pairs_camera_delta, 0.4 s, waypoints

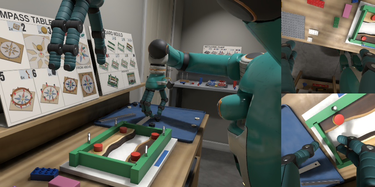R 52 70 862, -5 98 19, -75 9 -66, 36, tips 0 -27 145, 12 26 146, -12 26 147. L -94 -60 389, -5 98 19, 20 -18 96, 126, tips 0 75 145, 12 -74 147, -12 -74 147. Base. Camera 1218, 5 -98 -19

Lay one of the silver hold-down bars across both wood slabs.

R: position x=-9 y=-16 z=+100 rotation rx=-1.0 ry=+24.5 rz=+4.9 grip=+2 thumb thumb_x=+0 thumb_y=-1 thumb_z=+0 index index_x=+0 index_y=+1 index_z=+0 middle middle_x=+0 middle_y=+2 middle_z=+0 | L: position x=+0 y=-1 z=+0 | base forward=+0 left=+0 turn_left=+0.0
